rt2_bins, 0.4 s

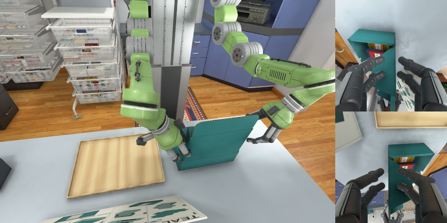R 629 -104 1050, -13 49 -86, -99 -7 10, 28, tips 18 -22 146, 18 22 146, -18 20 146, -18 -22 146. L 610 155 1052, -5 -50 -86, 99 8 -10, 28, tips 18 22 147, 18 -22 147, -18 -22 146, -18 22 146. Base. Camera 955 -227 1500, -74 16 -65, 17 98 5

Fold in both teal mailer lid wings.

0 132 144 128 128 128 128 201 128 129 129 128 126 128 128 129 128 128 129 128 134 114 127 128 128 128 201 128 126 128 128 130 128 128 127 128 128 128 128 128 128 128
